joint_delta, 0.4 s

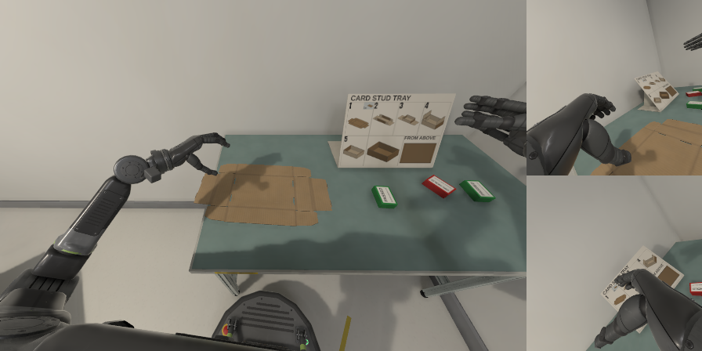R joints 9 56 29 122 -115 53 -90, 478 -377 386, 65 74 -15, 75 -66 -1, 96, tips 15 -12 123, 21 106 124, 4 106 125, -13 107 122, -28 104 102. L joints 16 48 -7 114 90 -40 -9, 481 191 196, 30 -67 -68, -73 31 -61, 80, tips 15 0 124, 21 -94 126, 4 -94 125, -12 -95 122, -28 -94 107. Torso joints 282. Base. Head 6 46. Camera 94 8 571, 66 8 -75, 11 -99 -1

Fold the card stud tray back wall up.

L507455462473536477248501t500500500i500500500m500500500r500501500l500499500 B500500500
